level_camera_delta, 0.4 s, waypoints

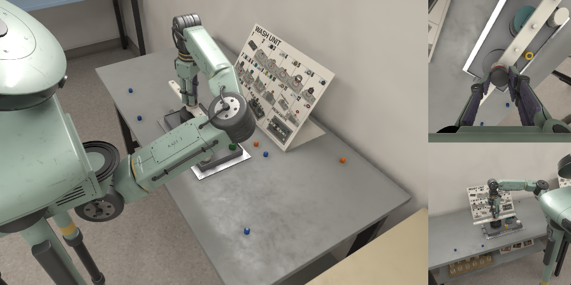R -80 674 933, 0 100 0, -43 0 -90, 35. Base. Camera 824, 0 69 72, 100 0 0

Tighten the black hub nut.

R500502500500500500510 B500500500
